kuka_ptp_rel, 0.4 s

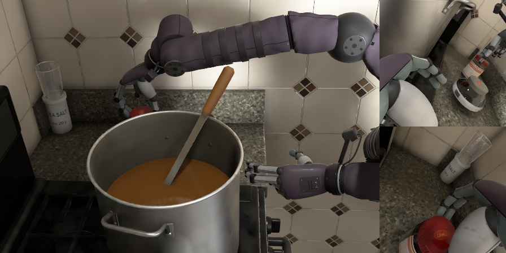R joints -11 54 -19 49 -23 44 31, 833 -294 1033, 0 0 -100, 94 -35 0, 62, tips 16 4 140, 25 79 141, 6 83 141, -9 36 58, -23 35 52. L joints -5 46 44 132 31 -70 23, 508 -158 1001, 44 -83 -35, -89 -46 -1, 95, tips 15 13 139, 24 -97 141, 7 -97 141, -9 -32 70, -22 -32 63. Torso joints 520. Camera 581 674 1668, 11 -82 -57, -99 -10 -5

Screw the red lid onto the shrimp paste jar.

R: PTP_REL {A1 -4.79, A2 -9.30, A3 -3.11, A4 11.10, A5 0.12, A6 -1.02, A7 0.21}
R: GRIP(89.7)
R: SET_thumb({thumb_x -0.1, thumb_y -9.3, thumb_z -0.1})
R: SET_index({index_x -1.1, index_y 9.6, index_z 0.1})
R: SET_middle({middle_x 0.1, middle_y 5.3, middle_z 0.0})
R: SET_ring({ring_x 0.1, ring_y -2.7, ring_z 9.1})
R: SET_little({little_x 0.1, little_y -1.9, little_z 7.6})
L: PTP_REL {A1 -0.03, A2 0.01, A3 0.01, A4 0.03, A5 0.01, A6 -0.07, A7 0.01}
L: GRIP(95.8)
